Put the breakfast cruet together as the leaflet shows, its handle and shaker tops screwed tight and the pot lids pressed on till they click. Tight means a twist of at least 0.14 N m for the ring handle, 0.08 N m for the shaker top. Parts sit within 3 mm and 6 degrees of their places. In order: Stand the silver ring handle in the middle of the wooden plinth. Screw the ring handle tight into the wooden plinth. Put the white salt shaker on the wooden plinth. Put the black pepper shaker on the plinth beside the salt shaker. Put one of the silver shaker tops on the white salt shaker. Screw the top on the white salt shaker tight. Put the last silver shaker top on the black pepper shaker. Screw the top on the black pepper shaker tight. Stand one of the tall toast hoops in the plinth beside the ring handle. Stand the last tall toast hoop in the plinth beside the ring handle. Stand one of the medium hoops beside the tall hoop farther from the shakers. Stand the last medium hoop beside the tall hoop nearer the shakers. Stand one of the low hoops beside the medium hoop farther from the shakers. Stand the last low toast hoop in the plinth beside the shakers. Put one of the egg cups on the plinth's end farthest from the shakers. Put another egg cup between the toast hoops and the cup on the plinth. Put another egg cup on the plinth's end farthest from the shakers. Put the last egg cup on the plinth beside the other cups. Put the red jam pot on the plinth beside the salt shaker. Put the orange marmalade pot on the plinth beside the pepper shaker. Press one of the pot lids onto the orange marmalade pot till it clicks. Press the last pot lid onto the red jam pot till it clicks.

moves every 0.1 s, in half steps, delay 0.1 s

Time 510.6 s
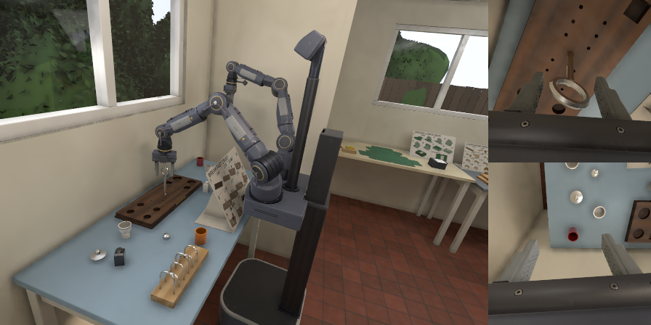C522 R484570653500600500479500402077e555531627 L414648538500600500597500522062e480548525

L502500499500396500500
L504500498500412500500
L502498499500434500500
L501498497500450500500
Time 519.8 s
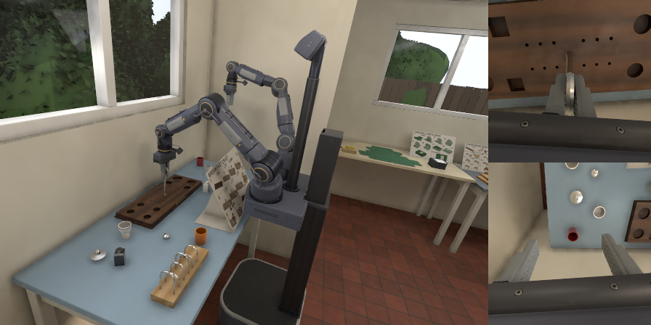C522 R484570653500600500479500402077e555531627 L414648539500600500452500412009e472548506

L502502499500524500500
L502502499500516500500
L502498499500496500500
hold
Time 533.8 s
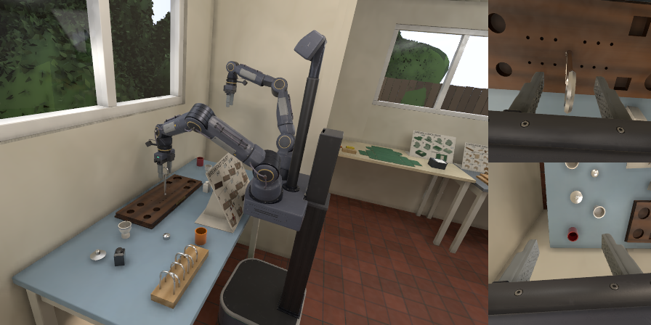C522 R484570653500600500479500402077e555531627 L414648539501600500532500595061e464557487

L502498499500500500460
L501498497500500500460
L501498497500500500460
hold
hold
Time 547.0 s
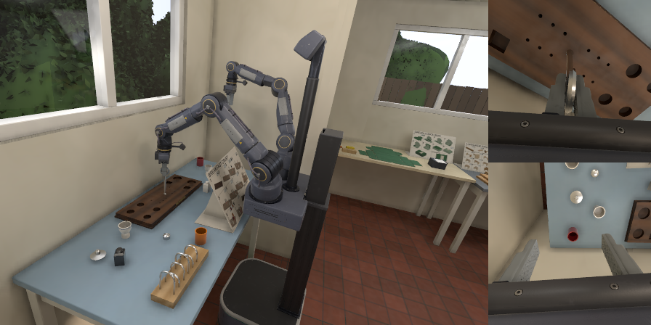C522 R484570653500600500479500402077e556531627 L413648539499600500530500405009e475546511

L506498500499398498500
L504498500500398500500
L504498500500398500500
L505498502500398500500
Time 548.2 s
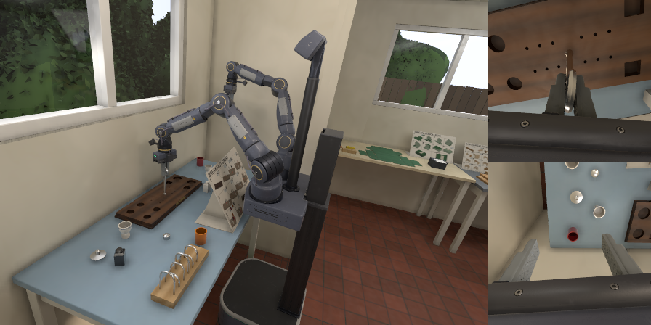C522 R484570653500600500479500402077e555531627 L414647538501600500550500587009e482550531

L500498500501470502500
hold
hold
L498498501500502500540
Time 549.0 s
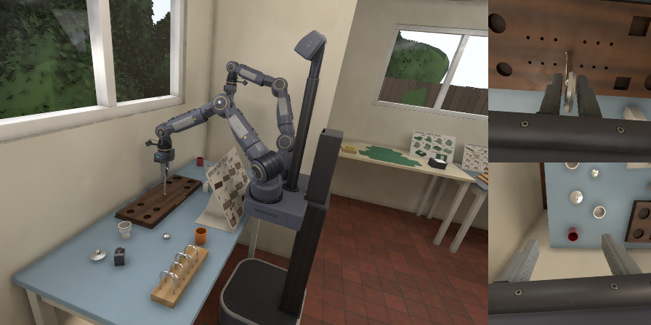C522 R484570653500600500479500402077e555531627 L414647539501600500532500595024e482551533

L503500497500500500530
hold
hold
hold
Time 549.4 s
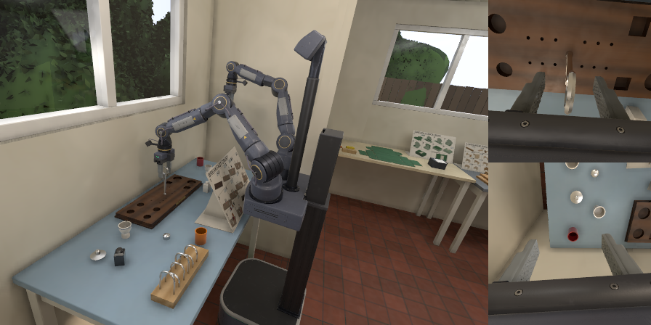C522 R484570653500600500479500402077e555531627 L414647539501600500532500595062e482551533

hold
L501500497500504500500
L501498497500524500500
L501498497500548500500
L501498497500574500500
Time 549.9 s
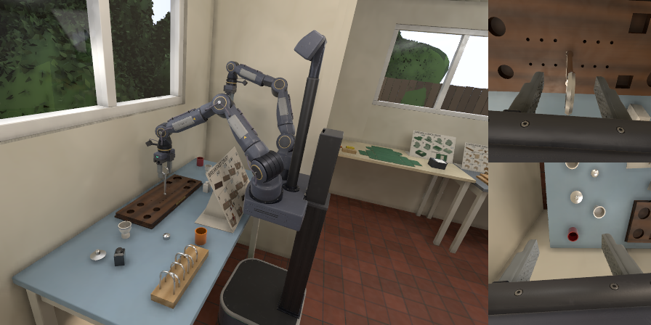C522 R484570654500600500479500402077e555531627 L414647539501600500539500592062e482550532

L501500497500592500500
L502498499501602502500
L502498499500602500500
L502498499502604499500
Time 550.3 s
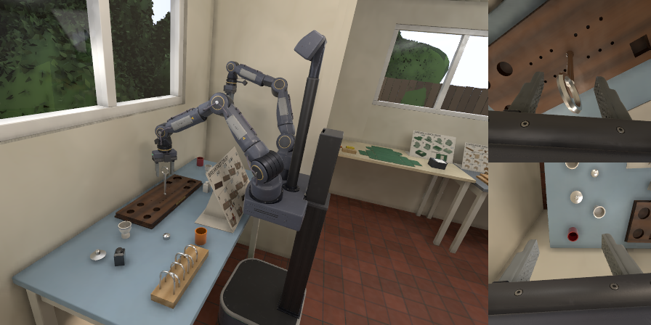C522 R484570653500600500479500402077e555531627 L414647539500600499587500549062e480548527

L501500497502602499500
L501498497500600500500
L502498499500602500500
L501498497500604500500
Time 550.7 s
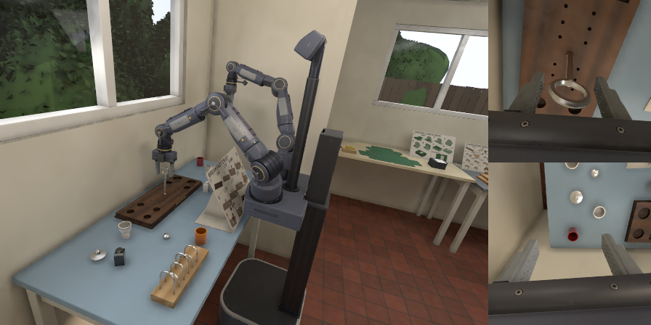C522 R484570653500600500479500402077e555531627 L414647539500600500596500474062e478547520

L503500497500604500500
L504500498500600500500
L502500499500600500500
L502500499500602500500
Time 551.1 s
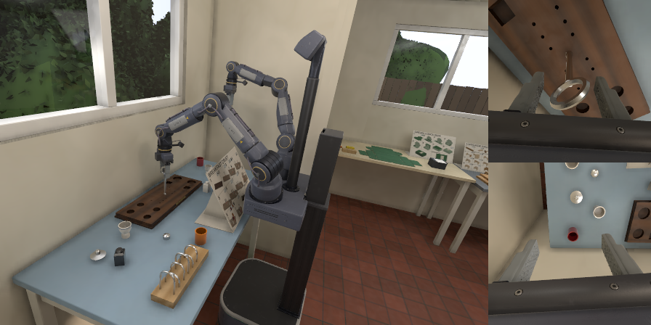C522 R484570653500600500479500402077e556531627 L414648539500600500550500413062e475546513

L502500499500604500500
L502498499500604500500
L502496499500602500500
L502498499500602500500
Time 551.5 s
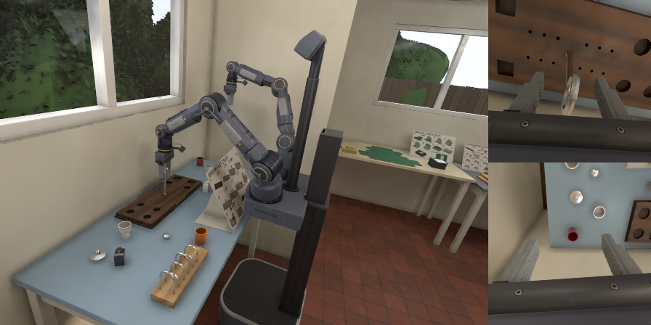C522 R484570653500600500479500402077e556531627 L414648539499600500474500404062e473547507

L502500499500602500500
L502498499500602500500
L504498498500602500500
L503498497500602500500
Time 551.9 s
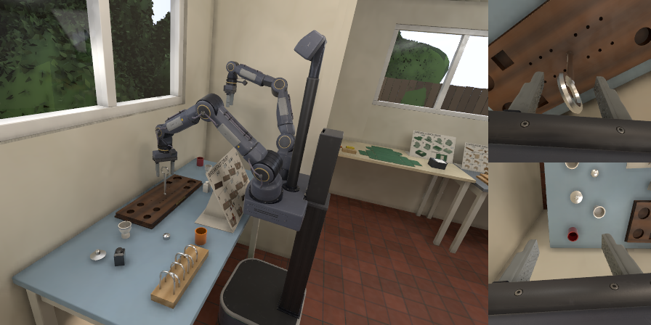C522 R484570653500600500479500402077e555531627 L414648539500600500413500450062e470548501

L501498497500604500500
L499498498500602500500
L502500499500602500500
L502498499500602500500
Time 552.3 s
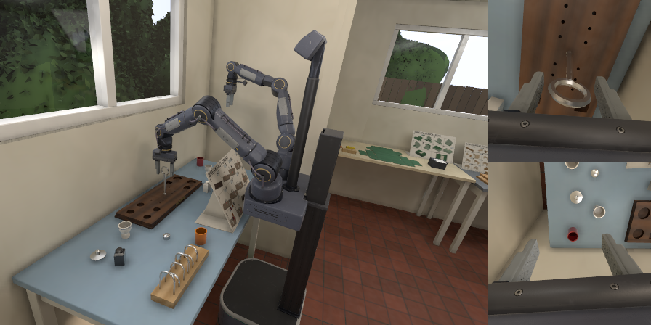C522 R484570653500600500479500402077e555531627 L414647539500600500403500526062e468551495

L502498499500600500500
L502498499500604500500
L504498498500602500500
L502498499500602500500
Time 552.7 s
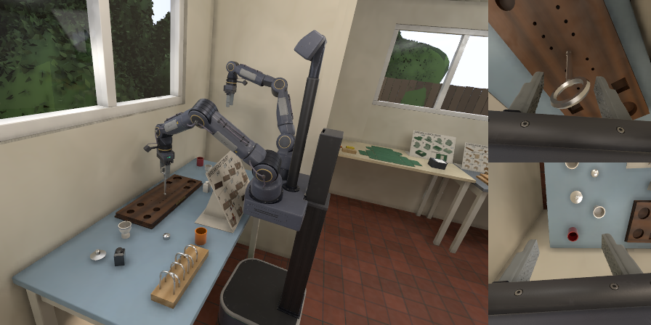C522 R484570653500600500479500402077e555531627 L414647539500600500449500586062e466554491

L502500499500598500500
L502500499500582500500
L502500499500558500500
L502498499502530499500
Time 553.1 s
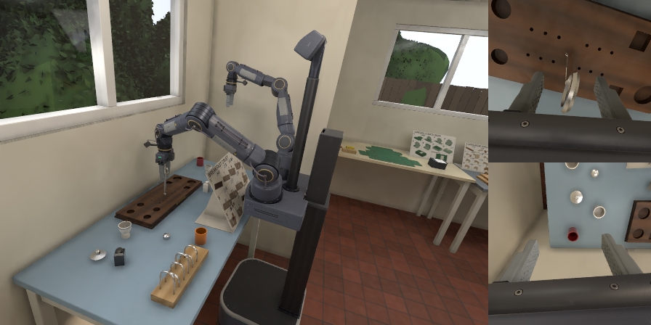C522 R484570653500600500479500402077e555531627 L414647539500600499518501598062e464556487

L501498497502510499500
hold
L503498501500500500460
L503498501500500500460
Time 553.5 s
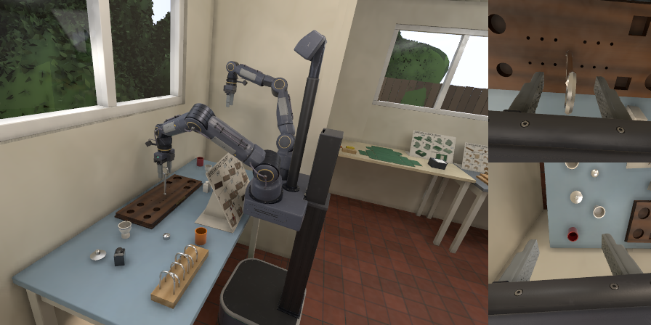C522 R484570653500600500479500402077e555531627 L414647539501600500532500595062e464557486

L502500499500500500460
hold
L501498497500500500460
L502498499500500500460
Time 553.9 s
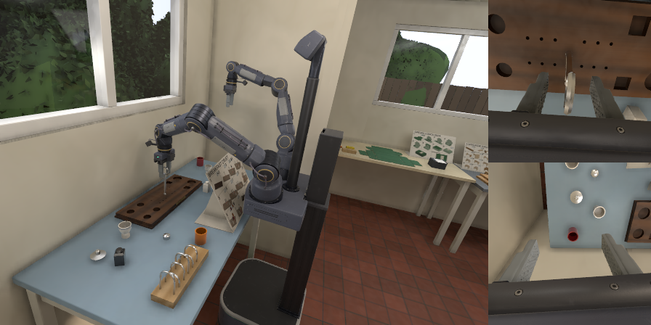C522 R484570653500600500479500402077e555531627 L414648539501600500532500595043e464557487

L502498499501500502471
hold
hold
hold
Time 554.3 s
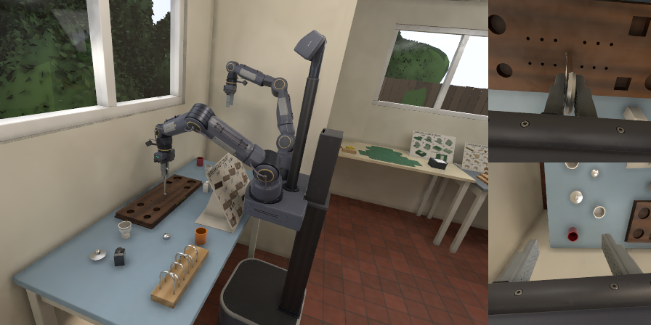C522 R484570653500600500479500402077e555531627 L414647539500600500532500595009e464557486

hold
hold
L502498499500476500500
L504498498500448500500
L504498498500422500500
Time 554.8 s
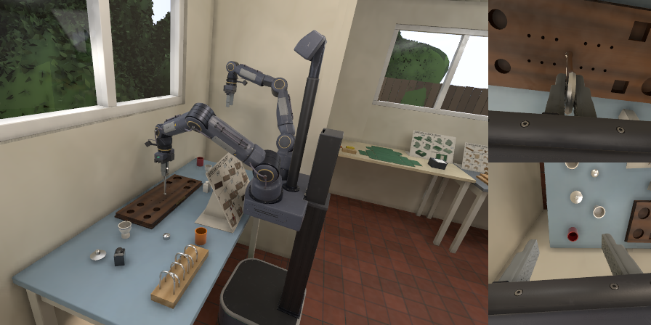C522 R484570653500600500479500402077e555531627 L414647539500600500520500598009e464557487

L504498498499406498500
L504498500500398500500
L504498500500400500500
L504498500500396500500
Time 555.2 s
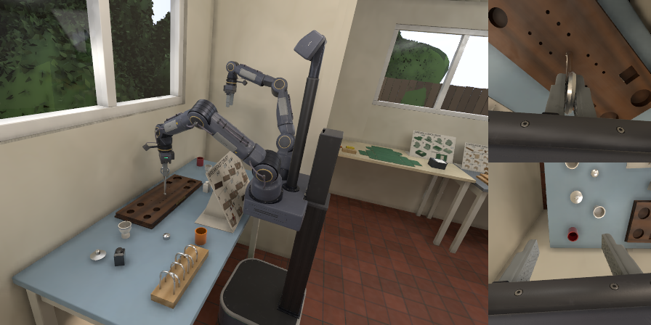C522 R484570653500600500479500402077e556531627 L414647539500600500451500587009e466554490

L504498500500398500500
L504500500500398500500
L504500500500396500500
L503500501500396500500
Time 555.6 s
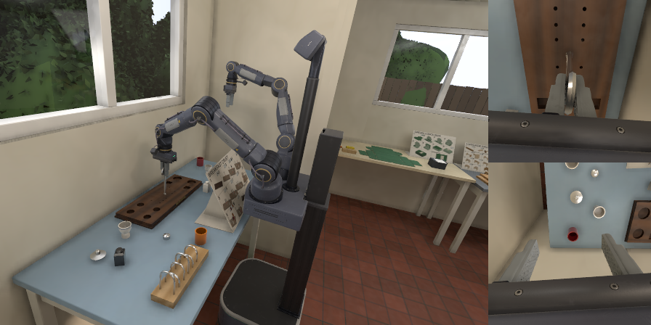C522 R484570653500600500479500402077e556531627 L414647539500600500404500528009e468551495

L502500499500396500500
L502500499500396500500
L502500499500398500500
L502500499500398500500
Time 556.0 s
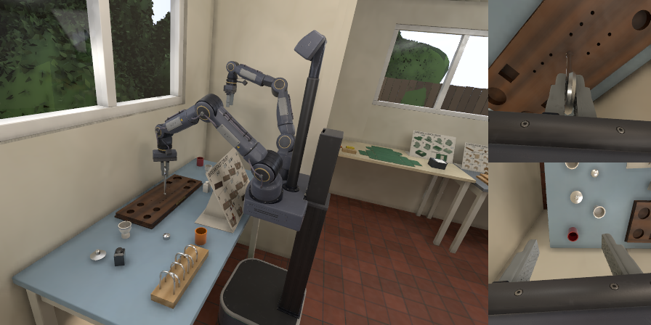C522 R484570653500600500479500402077e555531627 L414647539500600500412500452009e470549500

L504498498500398500500
L504498498500396500500
L504498498500396500500
L502498499500396500500
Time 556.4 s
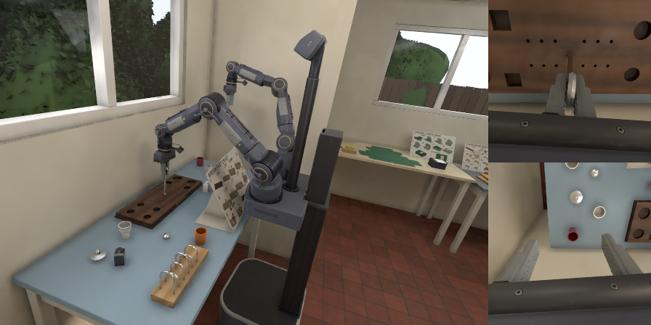C522 R484570653500600500479500402077e555531627 L414647539500600500471500404009e473547506

L502498499500396500500
L504498498500396500500
L504498498500396500500
L504498498500398500500
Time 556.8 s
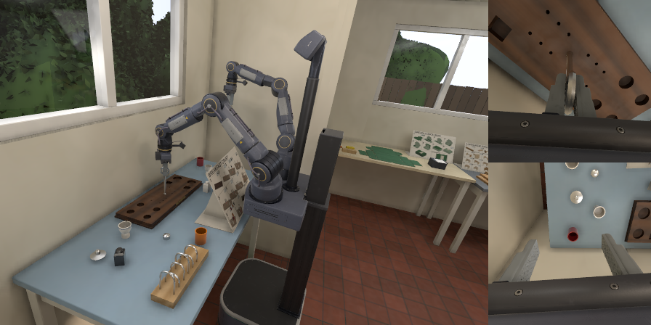C522 R484570653500600500479500402077e556531627 L414647539500600500548500412009e475546512

L504498498500398500500
L504498498500398500500
L504498498500398500500
L504498498500396500500
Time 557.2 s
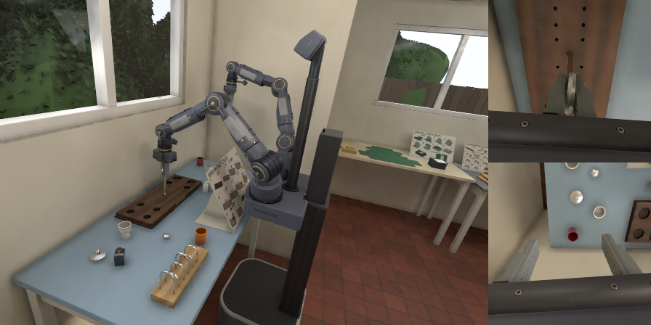C522 R484570653500600500479500402077e556531627 L414647539500600500596500472009e478546519

L504498498500398500500
L504498498500396500500
L504498498499400498500
L504498498499398498500
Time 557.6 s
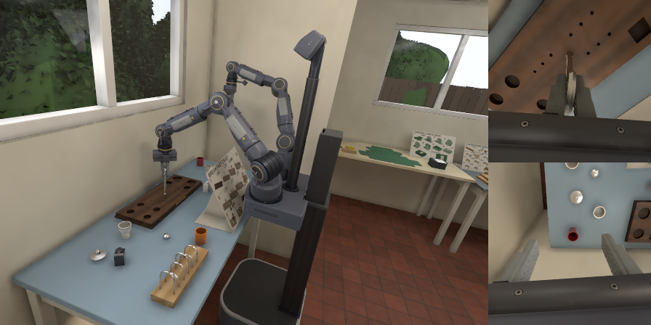C522 R484570653500600500479500402077e556531627 L414647539500600500588500548009e480548526

L504498498500402500500
L504498498500416500500
L504498498499442498500
L504498498499468498500
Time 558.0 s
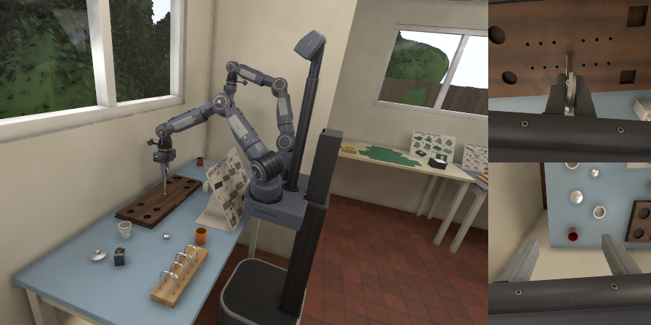C522 R484570653500600500479500402077e556531627 L414647539500600500540500592009e483550532

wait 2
L504498498500502500540
L504498498500502500540
L504498498499502498540
L504498498499502498540
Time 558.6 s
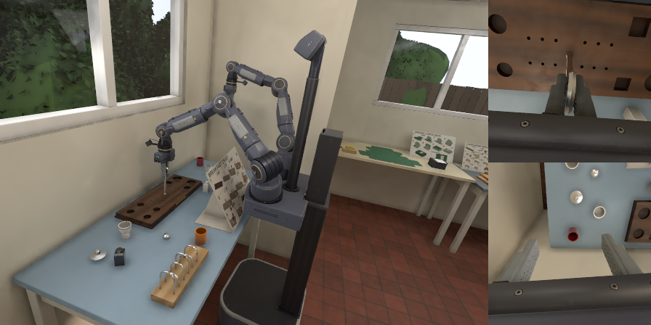C522 R484570653500600500479500402077e556531627 L414647539500600500531500595009e483550533

L504498498500500500540
L501498497500500500540
hold
L501500497
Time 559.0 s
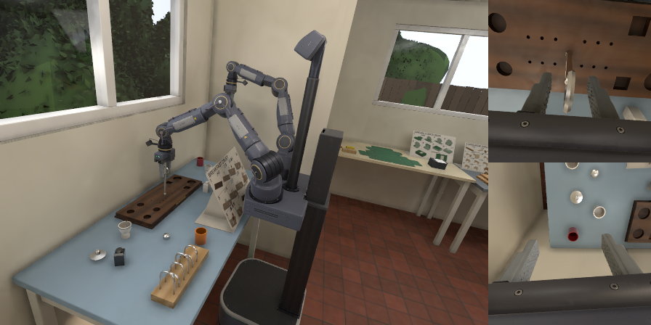C522 R484570653500600500479500402077e556531627 L414647539500600500531500595049e483550533

hold
hold
hold
hold
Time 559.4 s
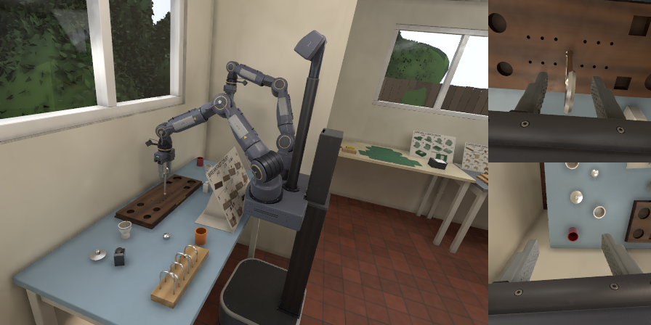C522 R484570653500600500479500402077e555531627 L414647539500600500532500595060e483550533

L501498497500504500500
L501498497500524500500
L502498499500548500500
L502500499500574500500
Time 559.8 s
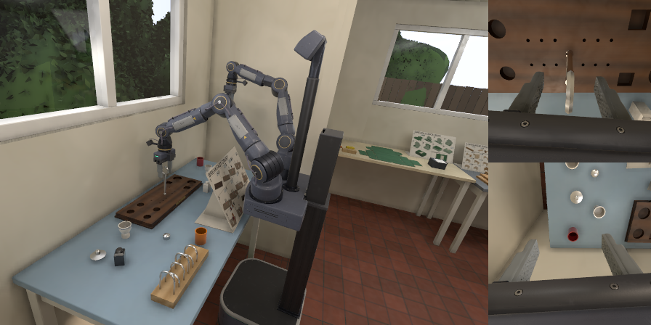C522 R484570653500600500479500402077e555531627 L414647539500600499543500590062e482550532

L501500497502594499500
L501500497502600499500
L501500497501604502500
L501498497500604500500
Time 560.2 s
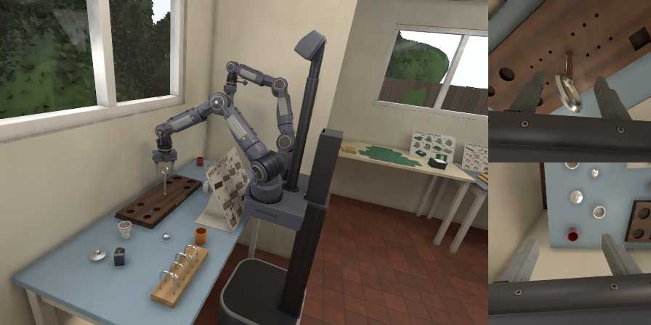C522 R484570653500600500479500402077e555531627 L414647539500600500591500541062e480548527

L501498497500604500500
L502498499500602500500
L502500499500602500500
L501498497502604499500
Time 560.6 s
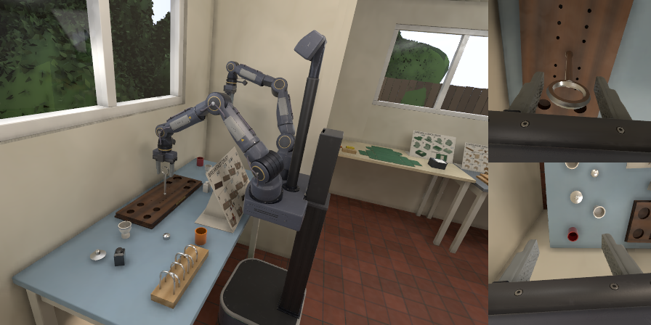C522 R484570653500600500479500402077e555531627 L414647539500600499593500465062e478547520

L502498499502602499500
L502498499500602500500
L502498499500602500500
L502498499500602500500
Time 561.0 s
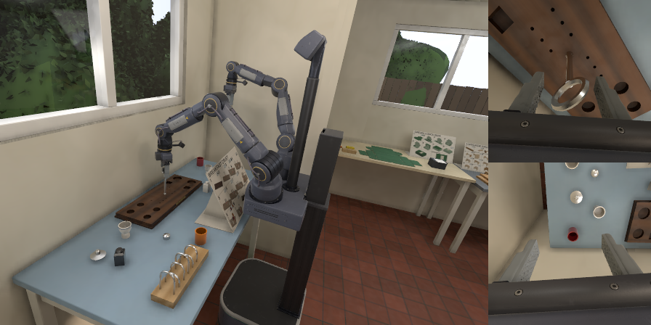C522 R484570653500600500479500402077e555531627 L414647539500600500541500409062e475546513

L501498497500604500500
L501498497500602500500
L501500497500604500500
L502500499500602500500
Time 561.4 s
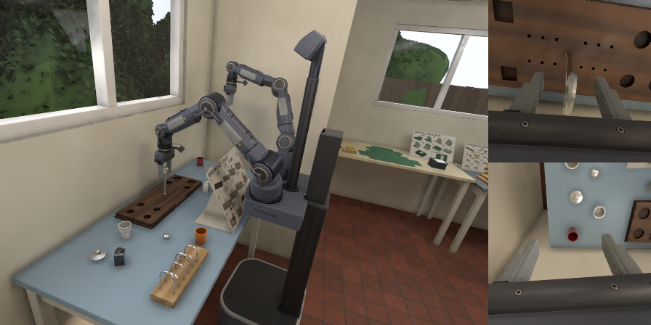C522 R484570653500600500479500402077e556531627 L414647539500600500464500407062e473547507

L502498499500602500500
L502498499500602500500
L502500499500602500500
L502500499500604500500
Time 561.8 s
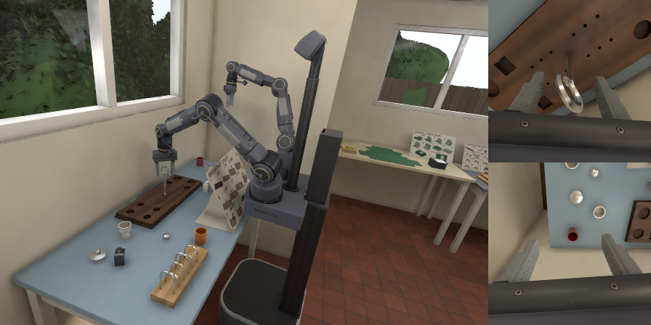C522 R484570653500600500479500402077e555531627 L414647539500600500409500459062e470548501

L503498497500600500500
L503498497500604500500
L504500498500604500500
L502500499500604500500
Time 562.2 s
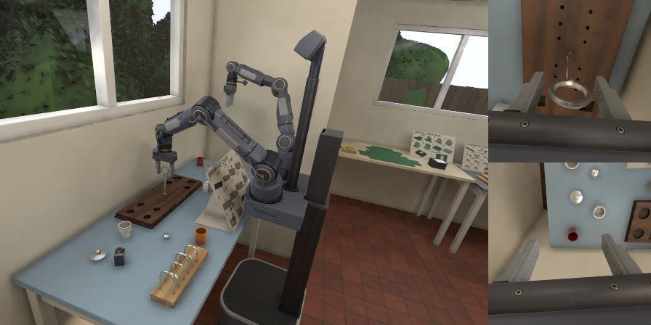C522 R484570653500600500479500402077e555531627 L414647539500600500406500535062e468551496

L501500497500602500500
L501500497502604499500
L504498498502604499500
L502498499500600500500
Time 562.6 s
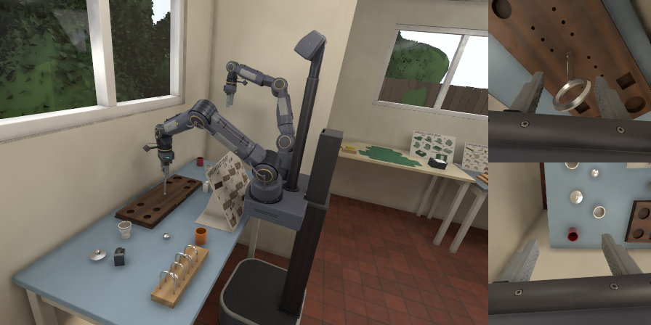C522 R484570653500600500479500402077e555531627 L414648538501600500459500591062e466554491

L502498499500598500500
L502498499500582500500
L502500499501556502500
L503500501501530502500
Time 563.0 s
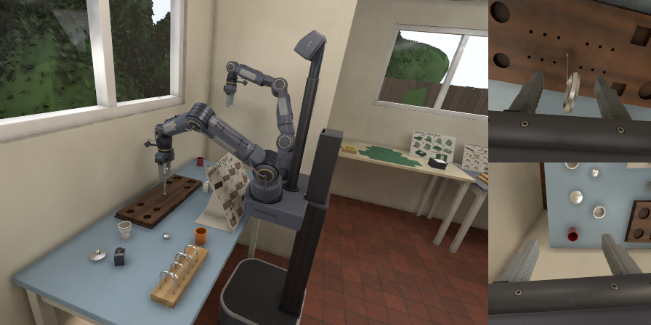C522 R484570653500600500479500402077e555531627 L414647538500600500523500597062e464556487

L502498499500510500500
L502498499
L502498499500500500460
L502498499500500500460
L502498499500500500460
hold
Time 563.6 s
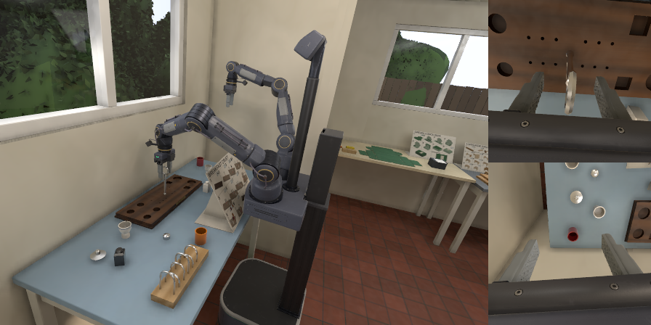C522 R484570653500600500479500402077e555531627 L414647538500600500532500595062e464557487

hold
L504500498500500500460
L504500498500500500463
hold
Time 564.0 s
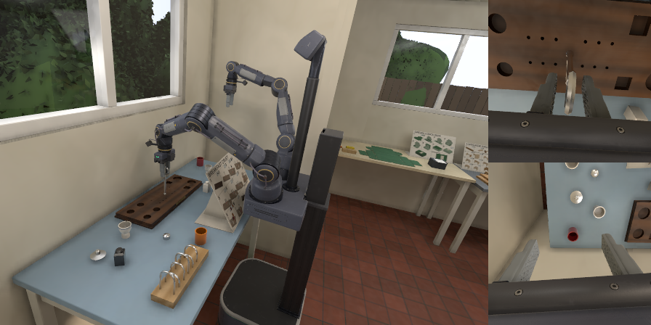C522 R484570653500600500479500402077e555531627 L414648539500600499532500595023e464557487

hold
hold
hold
hold
L500498500500476500500
